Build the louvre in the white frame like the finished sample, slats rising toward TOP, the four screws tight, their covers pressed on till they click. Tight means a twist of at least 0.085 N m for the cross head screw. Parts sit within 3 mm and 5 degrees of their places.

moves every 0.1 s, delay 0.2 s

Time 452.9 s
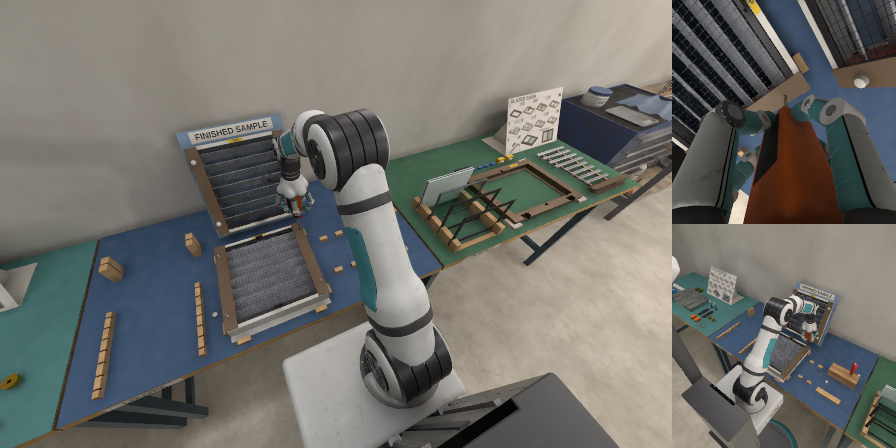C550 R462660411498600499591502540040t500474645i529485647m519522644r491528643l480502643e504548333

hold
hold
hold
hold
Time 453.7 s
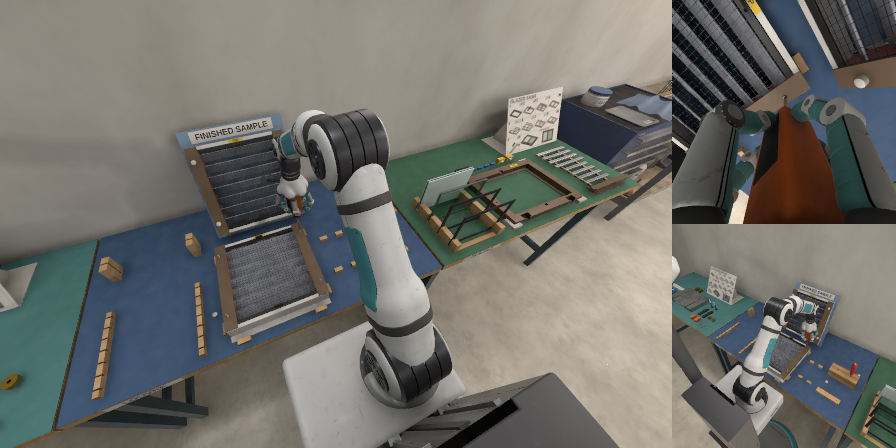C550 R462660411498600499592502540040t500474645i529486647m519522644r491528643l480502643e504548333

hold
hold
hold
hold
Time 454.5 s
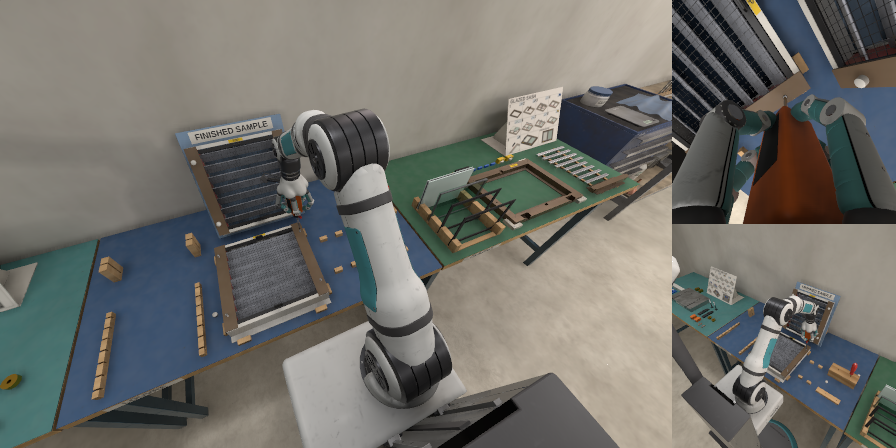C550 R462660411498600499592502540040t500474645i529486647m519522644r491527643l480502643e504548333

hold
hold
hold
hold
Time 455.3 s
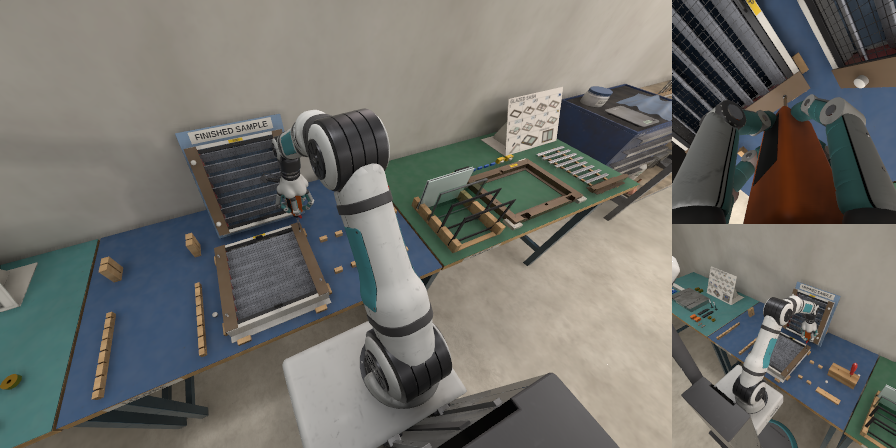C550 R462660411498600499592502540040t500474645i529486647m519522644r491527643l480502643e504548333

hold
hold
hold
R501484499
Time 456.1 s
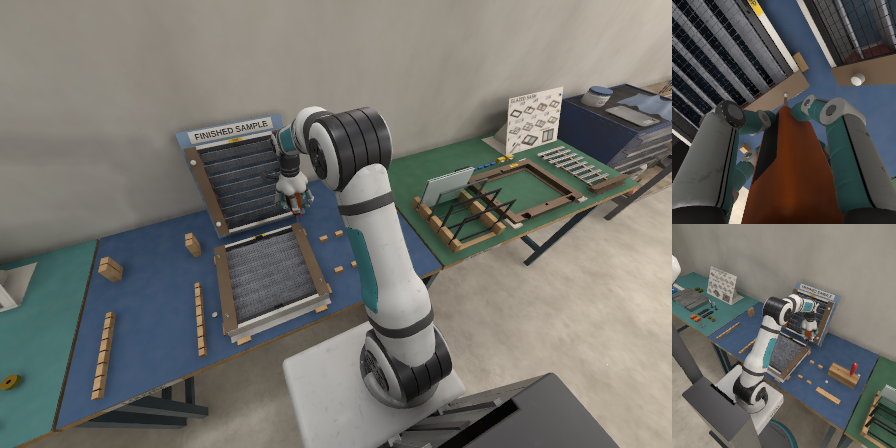C550 R462655411499600498592502540040t500474645i529486647m518522644r491527643l480502643e505546330

Ri463515476m483476483r512473483l528500481
hold
hold
R492498495
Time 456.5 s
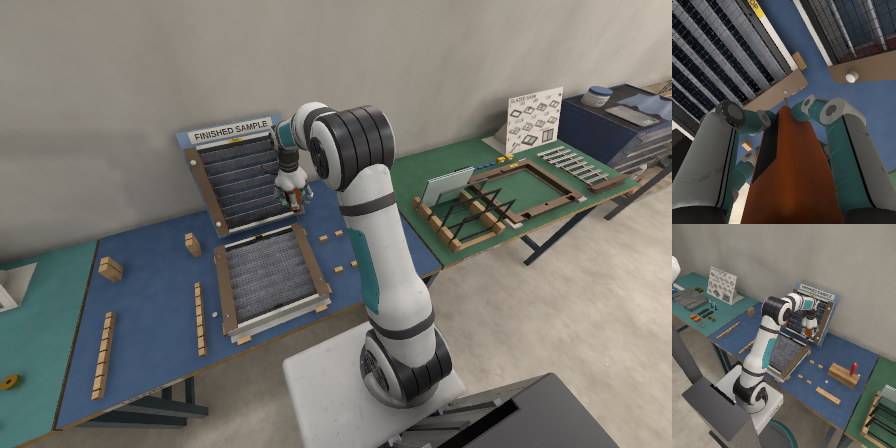C550 R462652411499600498592502540040t500474645i529486647m518522644r491527643l480502643e505546330

R481498490
R469498484501500500500
R462497481501500501500
R457497480
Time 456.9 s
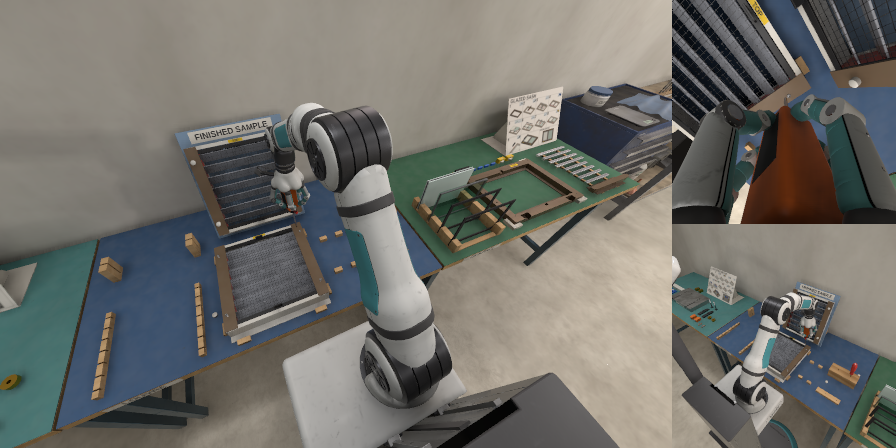C550 R458652409499600498592502540040t500474645i529485647m518522644r491527643l480502643e503546329

R456498481501500501500
R456499481501500501500i463514476m483476483r513473483l528501481
R457497480501500502500
R457496479
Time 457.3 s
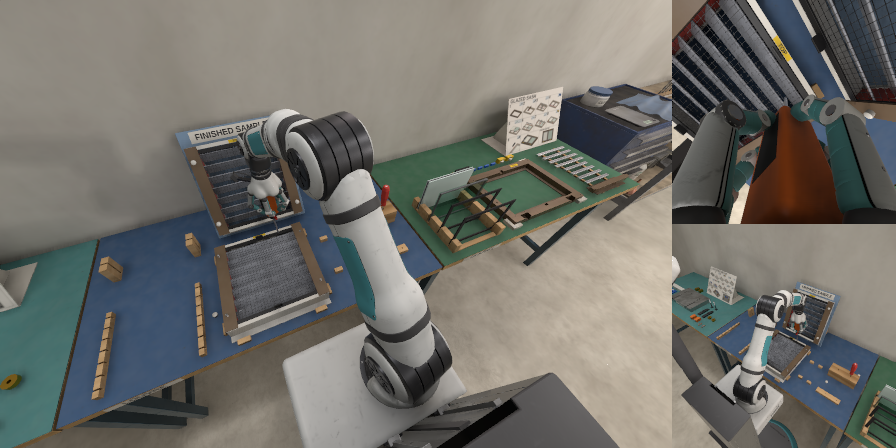C550 R440652401499600499592501540040t500474645i529485647m518522644r491527643l480502643e496547327

R457496479501500501500
R457497480501500501500
R458497481
R459498480501500502500
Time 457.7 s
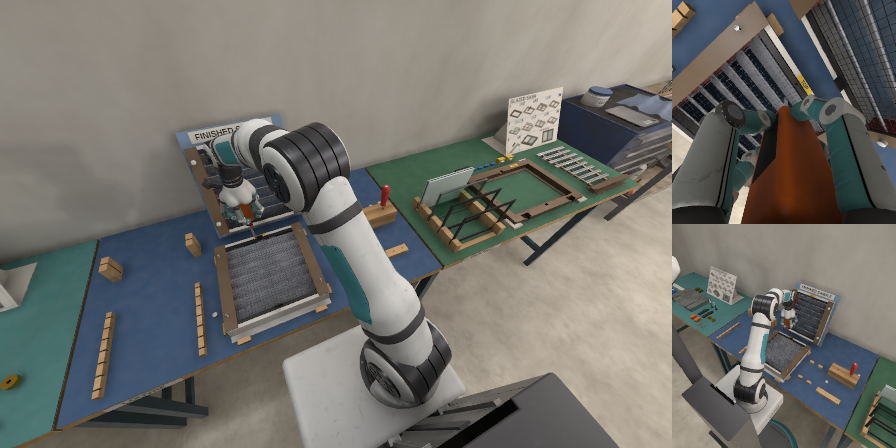C550 R421652393497600501592502540040t500474645i529485647m518522644r491527643l480502643e488550324

R460499480
R463500481m484476483r513474484l528502481
R468502483
R476504487
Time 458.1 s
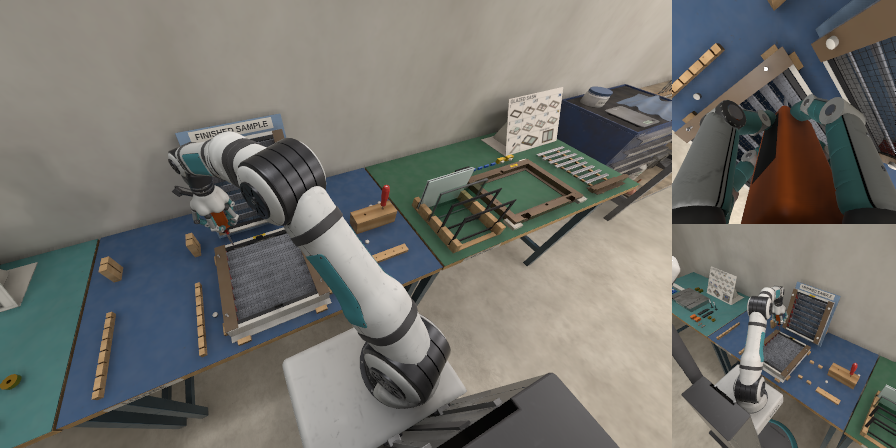C550 R402652384496600502592503540040t500474645i529485647m518522644r491527643l480502643e480555322

R485503491
R493501496
R499499498
hold
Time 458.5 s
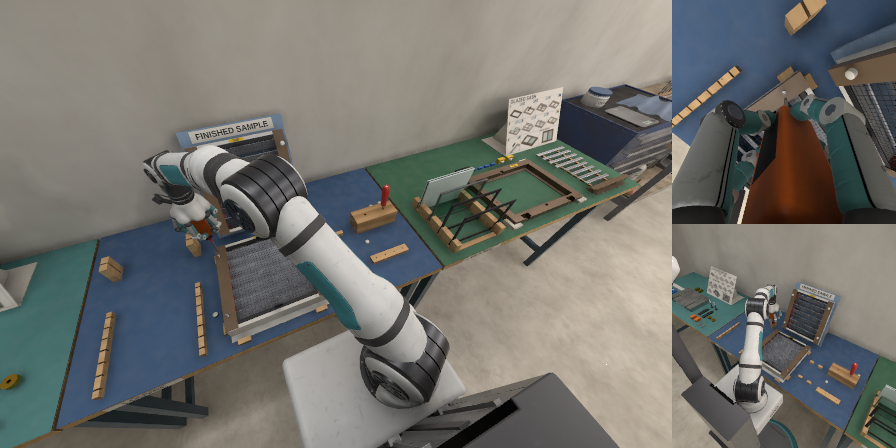C550 R391654379496600502592503540040t500474645i529485647m519522644r492527643l480503643e474560321

hold
hold
R502501500
R502504500
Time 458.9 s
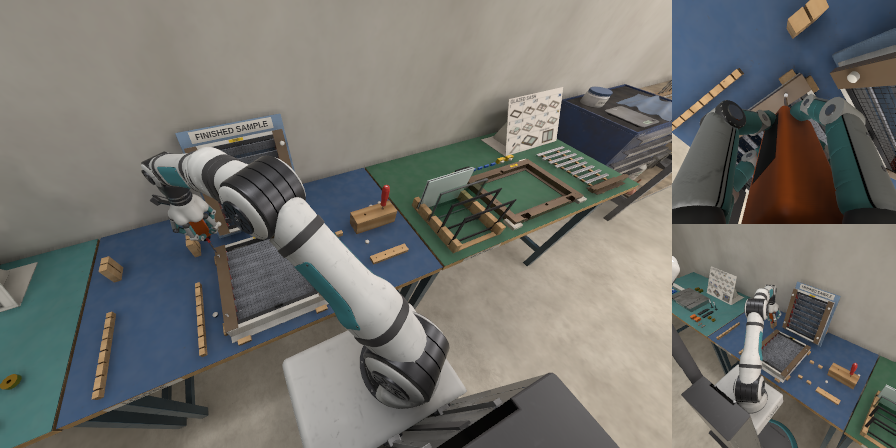C550 R390654379496600502592503540040t500474645i529485647m519522644r492527643l480503643e473561321

R502506500
R502505500
hold
Ri463514476m485475484
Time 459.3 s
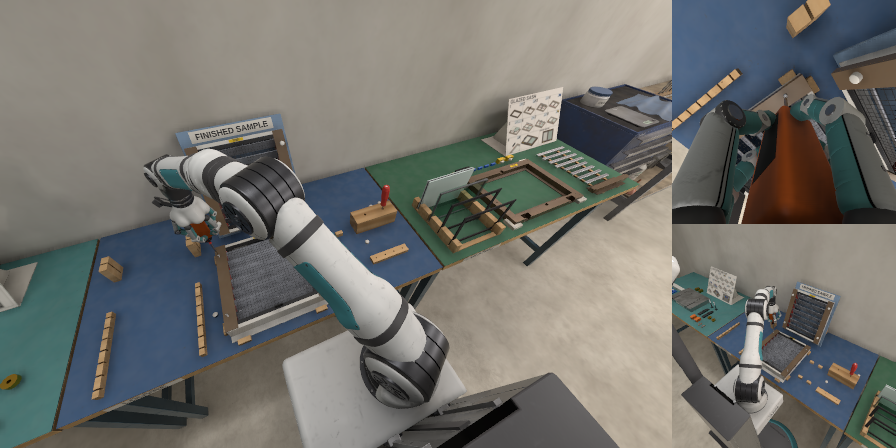C550 R390657379496600502592503540040t500474645i529485647m519522644r492527643l480503643e473561321

hold
hold
R501498499
R500499499
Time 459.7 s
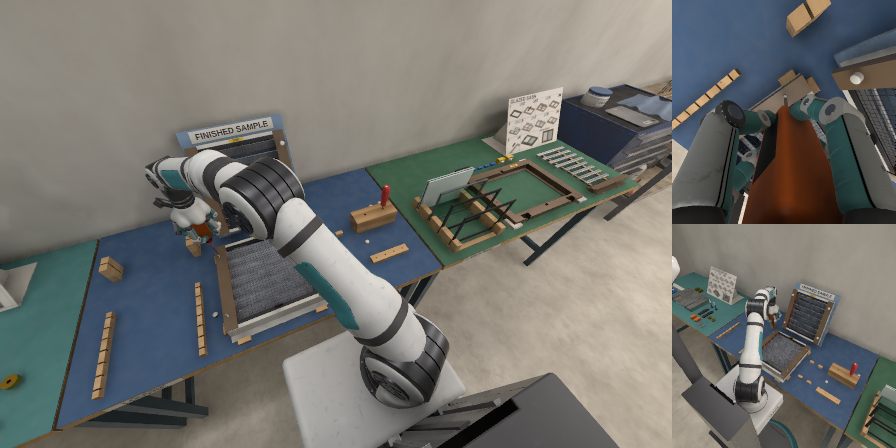C550 R390657379496600502592503540040t500474645i529484647m519521644r492527643l481503642e473562322

R501500499
R502501499
R502501499
R502502499
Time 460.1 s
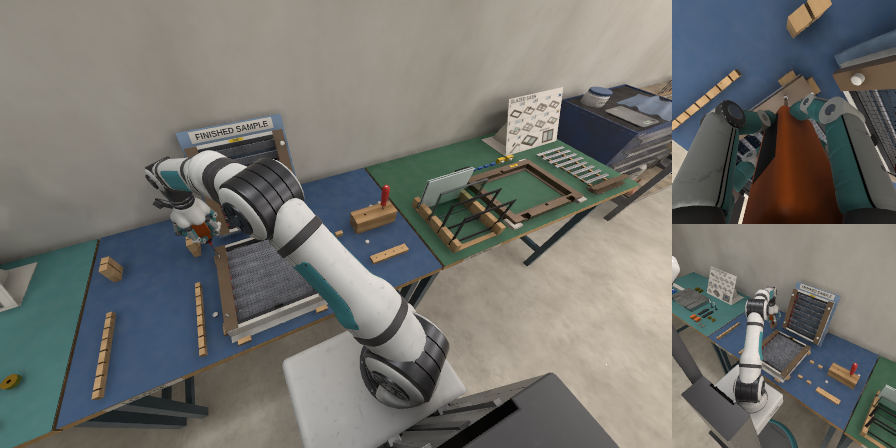C550 R390658379496600502592503540040t500474645i529484647m520521644r493527643l481503642e472562322

R502502499
R502503499
Rm483476484r511474485l527501482
R501504499
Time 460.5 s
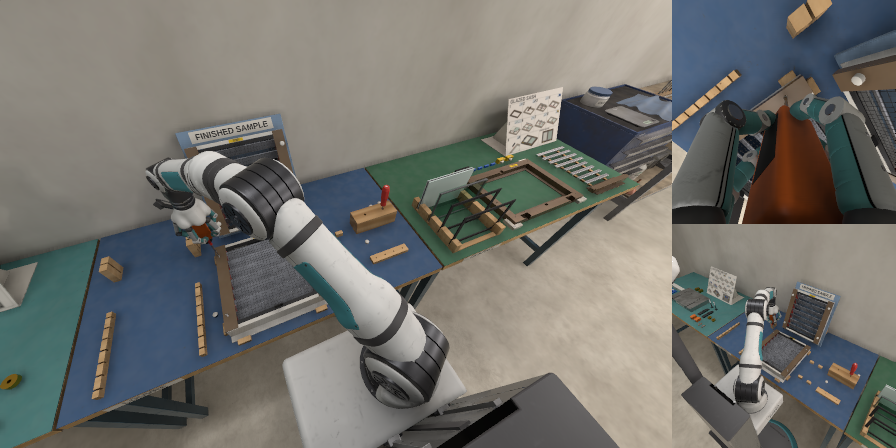C550 R390658379495600502592503540040t500474645i529484647m520521644r493527643l481503642e472562322

R501505499
R502505499
R502505499500500500500
hold
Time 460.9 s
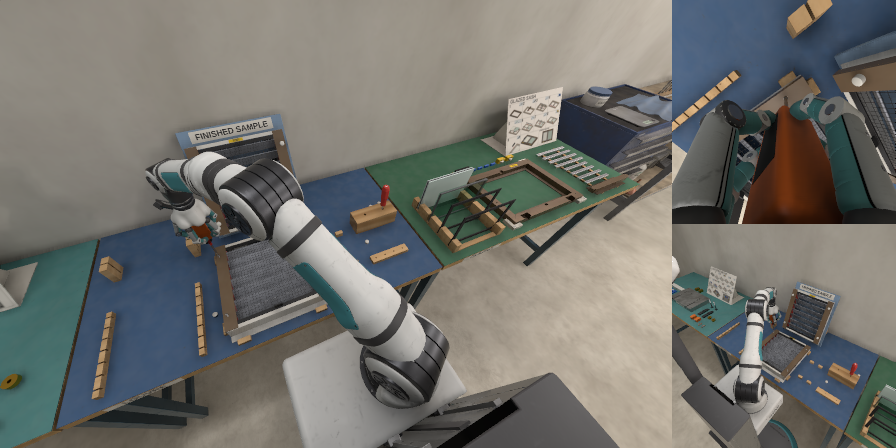C550 R390659379495600502592503540040t500474645i529484647m520521644r493528643l481503642e472563322

R502506499t500524486i463516476r510474485l527499483
hold
R503507499
hold
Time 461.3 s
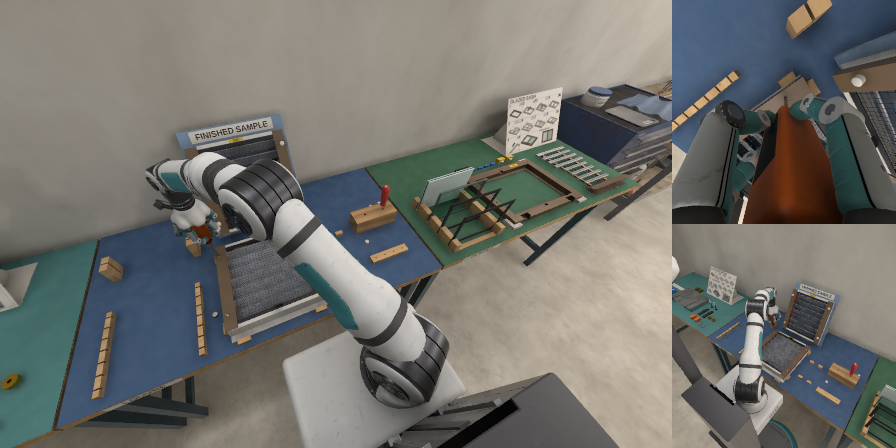C550 R389659379495600503592503540040t500474645i529484647m520521644r493527643l481503642e471563322

R503508499
hold
R503508499
hold
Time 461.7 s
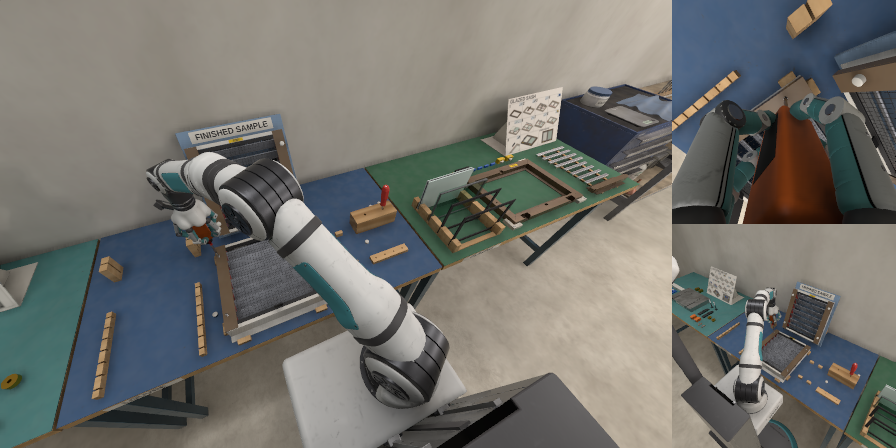C550 R390659379495600503592503540040t500474645i529484647m520521644r493527643l481503642e471563322

hold
hold
hold
hold
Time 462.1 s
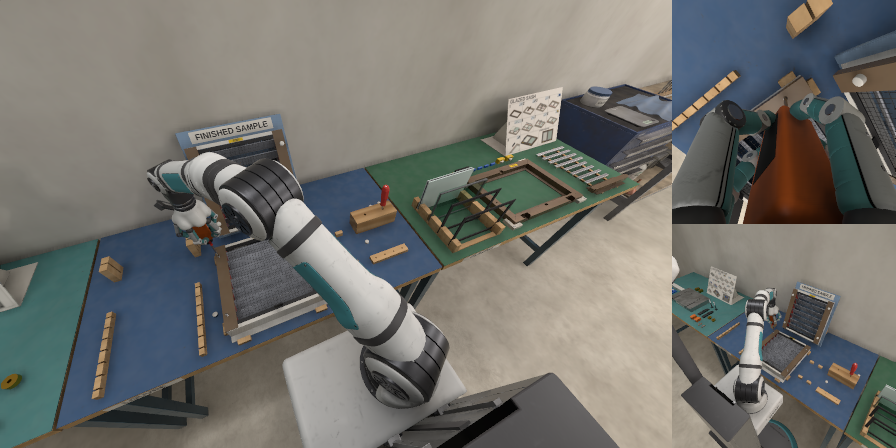C550 R390659379495600503592504540040t500474645i529484647m520521644r493527643l481503642e472563322

Ri463517476m482477484r509473486l527498483
hold
R502505499
hold
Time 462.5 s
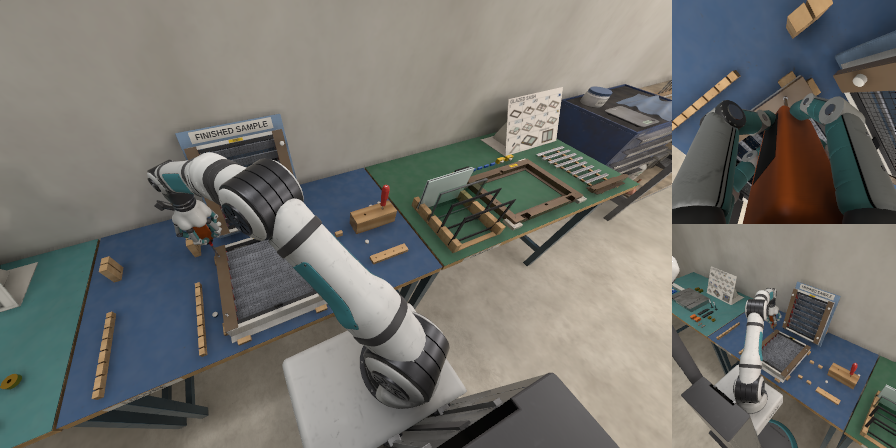C550 R390660379495600503592504540040t500474645i529484647m520521644r493527643l481503642e472563322

hold
hold
hold
hold
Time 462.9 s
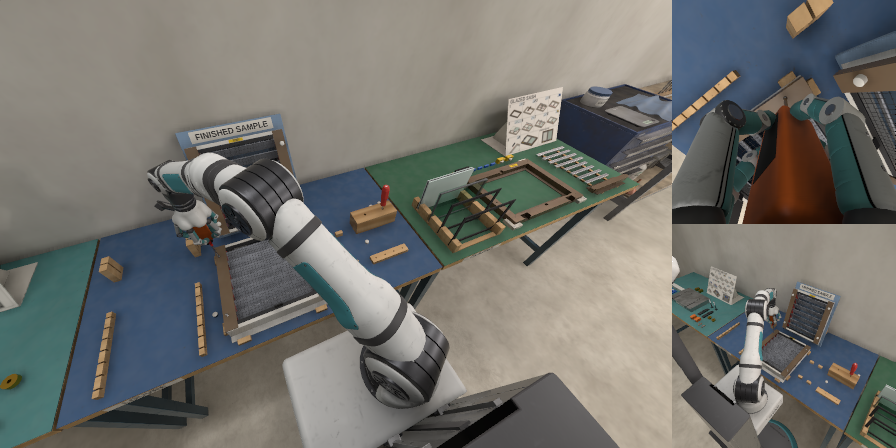C550 R390660379495600503592503540040t500474645i529484647m519521644r493527643l481503642e472563322

hold
hold
hold
hold
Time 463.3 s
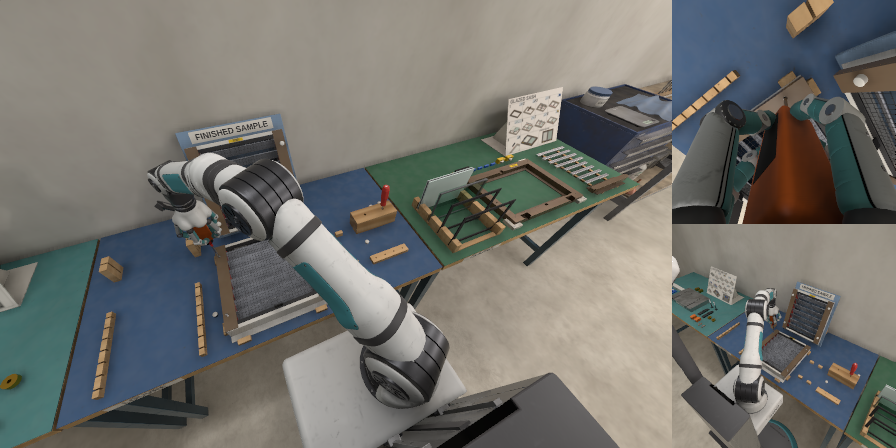C550 R390660379495600503592503540040t500474645i529484647m519521644r493527643l481503642e472563322

hold
hold
hold
hold
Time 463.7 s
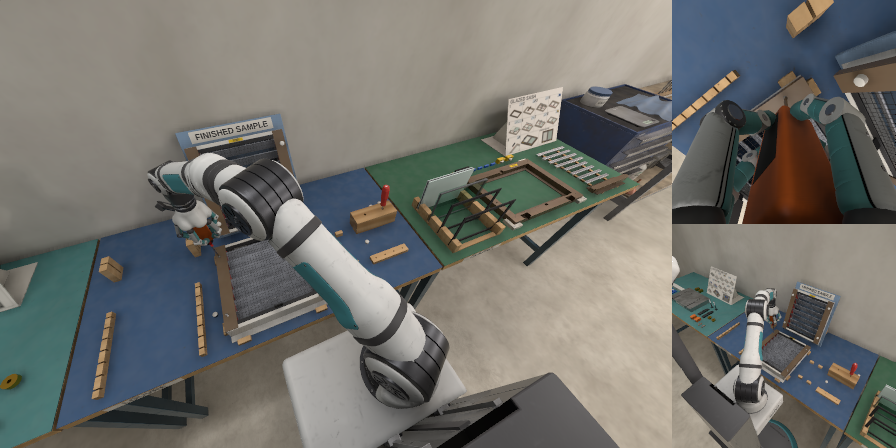C550 R390660379495600503592503540040t500474645i529484647m519521644r492527643l481503642e472563322

hold
hold
hold
hold
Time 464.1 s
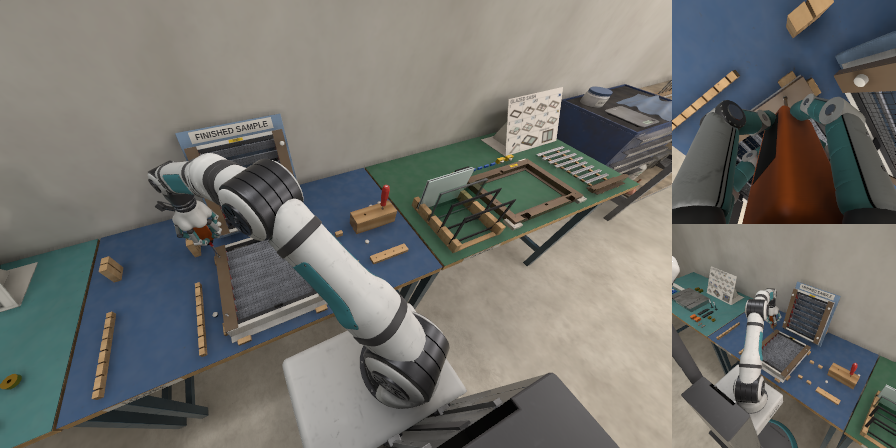C550 R390660379495600503592503540040t500474645i529484647m519521644r492527643l481503642e472563322

hold
Ri463517475l527497483
hold
hold
